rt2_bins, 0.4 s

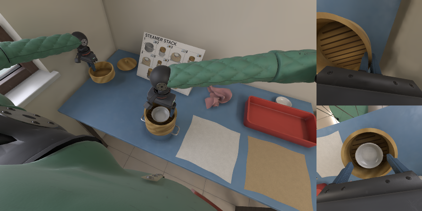R 460 178 194, 0 0 -100, 0 100 0, 99. L 623 762 101, 0 0 -100, 1 100 0, 7. Base. Head 25 55. Camera 127 39 754, 51 24 -82, 42 -91 0

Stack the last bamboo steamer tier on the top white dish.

0 143 103 153 128 128 128 17 122 113 161 128 128 128 244 128 128 128 128 128
